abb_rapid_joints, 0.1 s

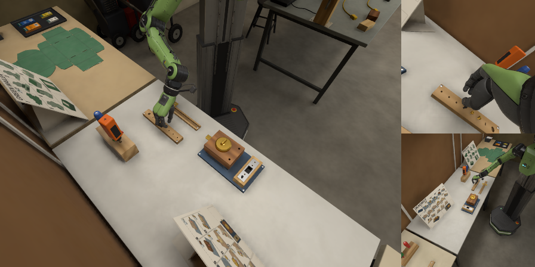R joints -17 41 106 -71 75, 380 -447 82, 4 -4 -100, 55 -83 6, 14, tips 15 33 124, 24 61 125, 7 62 125, -10 40 66. Torso joints 879. Base. Camera 923 -481 806, -51 18 -84, 32 95 1
MoveAbsJ [-16.8,40.6,105.7,-71.2,75.0], vmax, fine, tool0;
g_MoveTo 13.5;
Set_thumb [14.6,32.7,124.1];
Set_index [23.7,61.0,125.0];
Set_middle [6.6,61.6,124.9];
Set_ring [-10.2,40.3,65.7];
Set_torso [879.1];
Set_base [0.0,0.0,0.0];

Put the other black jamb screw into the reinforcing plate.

MoveAbsJ [-20.3,42.0,104.5,-67.4,77.0], vmax, fine, tool0;
g_MoveTo 13.8;
Set_thumb [14.6,32.5,124.1];
Set_ring [-10.3,40.4,65.1];
